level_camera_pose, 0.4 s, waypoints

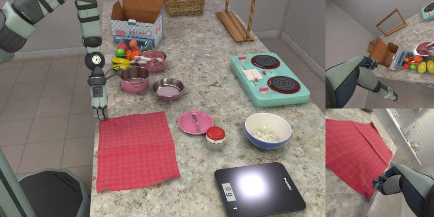R -231 701 834, -2 100 3, 13 3 -99, 0, tips 11 35 104, 19 41 105, 4 41 105, -10 42 102. L -364 296 1271, 0 100 0, -61 0 -79, 81, tips 13 10 103, 18 -89 104, 3 -89 105, -11 -90 102. Camera 741, -2 63 78, 100 3 0
R442675459498600503513503401000t500500500i500500500m500500500r500500500 L409574568500600500439500421081t500500500i500500500m500500500r500500500

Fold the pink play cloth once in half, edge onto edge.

R442676459499600502513502401025t500482500i501519501m500515500r500516500
